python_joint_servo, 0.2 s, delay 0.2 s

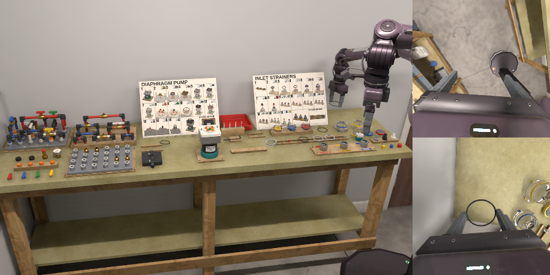R joints 80 68 -107 52 -66 13 31, 444 -616 92, 1 0 -100, -72 70 0, 69. L joints 17 146 -11 107 -84 54 96, 314 464 497, 0 0 -100, 0 -100 0, 110. Torso joints 860. Base. Camera 381 1696 1064, 31 -82 -49, -93 -36 0
right.servo_j([1.394, 1.186, -1.863, 0.902, -1.155, 0.223, 0.545])
right.gripper.move(0.069)
left.servo_j([0.290, 2.551, -0.198, 1.867, -1.459, 0.949, 1.668])
left.gripper.move(0.110)
torso.move(0.860)
base.move(0.000, 0.000, 0.000)

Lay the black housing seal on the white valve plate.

right.servo_j([1.569, 1.339, -1.775, 1.265, -1.368, 0.061, 0.611])
right.gripper.move(0.060)
left.servo_j([0.288, 2.550, -0.197, 1.866, -1.459, 0.949, 1.669])
